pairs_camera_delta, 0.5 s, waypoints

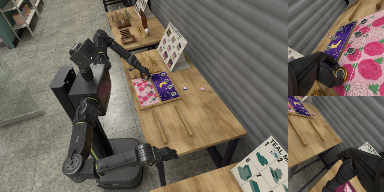R 100 303 919, 13 70 70, 84 -45 30, 81, tips 13 -10 103, 18 89 104, 3 89 105, -11 90 102, -24 88 86. L 12 -154 1645, 15 71 69, -95 -9 30, 27, tips 13 -19 104, 20 -59 106, 5 -59 105, -8 -34 55, -18 -33 50. Base. Camera 1065, -13 -71 -70

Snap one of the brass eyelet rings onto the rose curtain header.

R: position x=-1 y=+1 z=-1 | L: position x=+0 y=+8 z=+6 rotation rx=+0.0 ry=+0.0 rz=+0.0 grip=-1 thumb thumb_x=+0 thumb_y=+0 thumb_z=+0 index index_x=+0 index_y=+0 index_z=+0 middle middle_x=+0 middle_y=-1 middle_z=+0 ring ring_x=+0 ring_y=+0 ring_z=+0 little little_x=+0 little_y=+0 little_z=+0 | base forward=+0 left=+0 turn_left=+0.0
